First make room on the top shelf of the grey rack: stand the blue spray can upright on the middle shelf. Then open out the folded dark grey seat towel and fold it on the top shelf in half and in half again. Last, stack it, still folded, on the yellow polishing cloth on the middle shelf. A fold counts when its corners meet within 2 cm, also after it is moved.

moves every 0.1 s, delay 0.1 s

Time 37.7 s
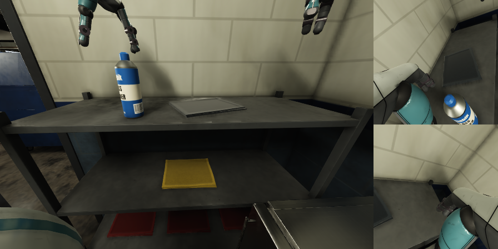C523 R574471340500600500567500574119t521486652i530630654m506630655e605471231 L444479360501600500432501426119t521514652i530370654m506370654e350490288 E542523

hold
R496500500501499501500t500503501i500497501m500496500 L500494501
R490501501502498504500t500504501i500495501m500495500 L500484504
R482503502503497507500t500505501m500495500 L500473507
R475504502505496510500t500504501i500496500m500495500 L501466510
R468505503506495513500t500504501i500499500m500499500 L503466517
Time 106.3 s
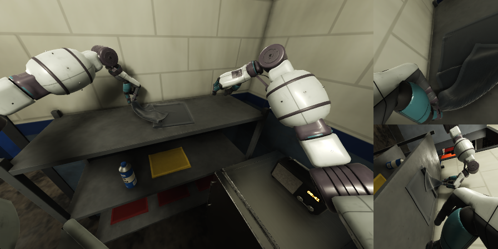C533 R546554410488573568401493490022t521528653i522588655m509554593e606580296 L418569427476597499435483426000t522453654i524432656m509444579e355540317 E525533

hold
L500500500
Lt503471488i505528488m500500501
Lt501490495i502509496m500501506
Lt500511498i498486500m500501511
Lt499518499i497480500m500499509
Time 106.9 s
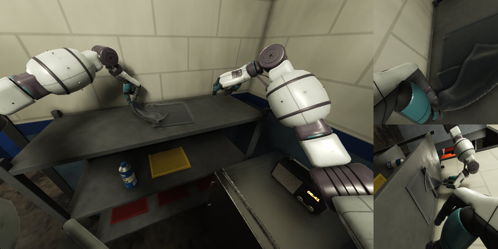C533 R547554410488573568401493490022t521528653i522588655m509554593e607580296 L418569427476597499435483426000t522454654i525431656m509445582e355540317 E525533

Lt500520500i497478499m500500508
Lt500512501i499488499
Lt500504500i499497499
Li500501500
Lt500499500
hold
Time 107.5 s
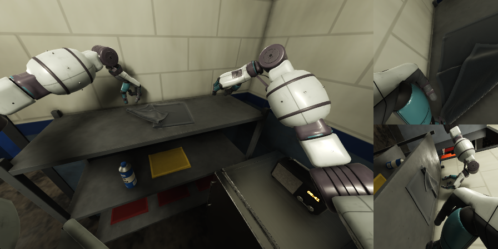C533 R547554410488573568401493490022t521528653i522588655m509554593e606580296 L418569427476597499435483426024t521473653i522411655m509446592e355540317 E525533

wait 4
L500494500
L500483500
L505472502501500500500
L514466505502500501500e511487512
L527471510504501501500
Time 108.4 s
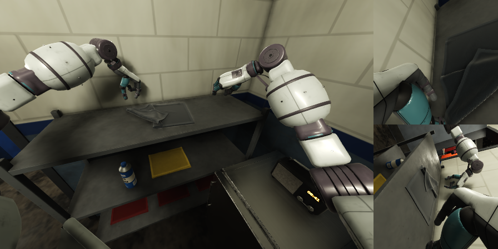C533 R547554410488573568401493490022t521528653i522588655m509554593e607580296 L420561427476597500435484425024t521473653i522411655m509446592e356538319 E525533

L540484515506501502500
L547498518507501502500
L550502519508502502500
R495501499500502500500e504499499 L549502519509502501500
R485504494499505500500e509497496 L549502518509502501500e522494519
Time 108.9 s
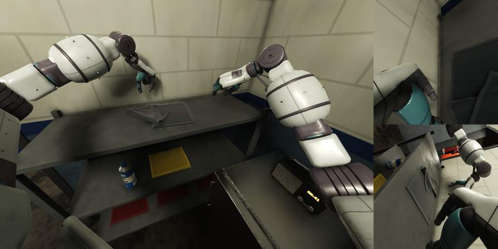C533 R546554410488573568401493491022t521528653i522588655m509554593e606580296 L442555436473596511434490426024t521473653i522411655m509446592e366534329 E525533

R473508489498509499500e509499495 L548503517508502501500e523493519
R462510485498513499500 L549501517509502501500
R454515483497516499500 L549505517509502501500
R450517482496517499500 L548509517509502501500
R450516483496517499500 L545516517507502501500
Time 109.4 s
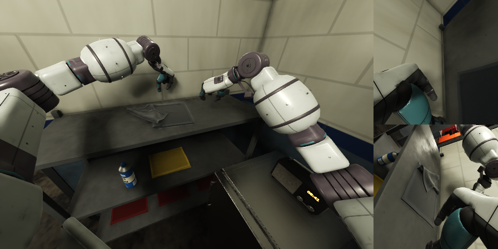C533 R529560404505576565401495513022t521528653i522588655m509554593e608581295 L468556446472592526432500427024t521473653i522411655m509446592e379531340 E525533

R453517484497518499500 L541525514504501500500
R457519485497515499500 L536533510502500500500e523505514
R462524487498509500500 L531536507e519506512
R470525491499504500500 L524532506
R481525494 L517527504
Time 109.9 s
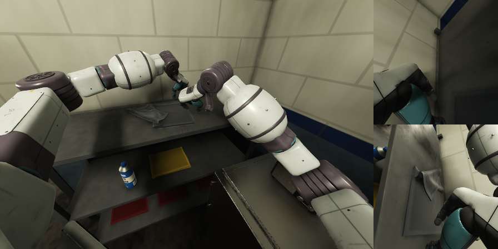C533 R507570396521579558407498537022t521528653i522588655m509554593e597584300 L488570452471591531431503427024t521473653i522411655m509446592e393532348 E525533

R489513498 L510512503
L505504500
R499503498
hold
hold
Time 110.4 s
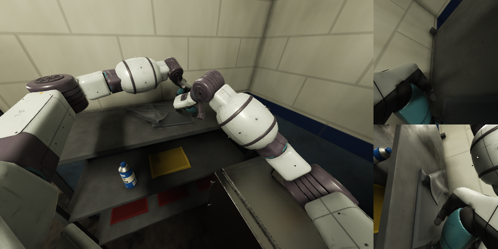C533 R503575394522578558407498537022t521528653i522588655m509554593e594588300 L491575453471591531431503427024t521473653i522411655m509446592e396535351 E525533

hold
L499501501
R501501501 L499501501
hold
hold
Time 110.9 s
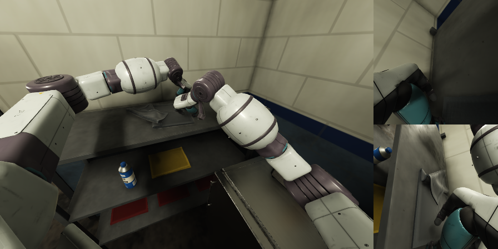C533 R503576395521579558407498537022t521528653i522588655m509554593e594588299 L491576453471591531431503427024t521473653i522411655m509446592e396535350 E525533

R500500501
R500500501
R500501500 L500501501
R500507498 L500507500
R500513498 L500512500
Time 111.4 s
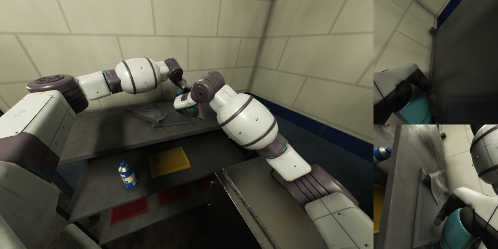C533 R503576395521579558407498537022t521528653i522588655m509554593e594589299 L491576453471591531431503427024t521473653i522411655m509446592e396535350 E525533

R500516498 L500515500499500501500
R500513498 L501513501
R500508499 L501508501
hold
hold
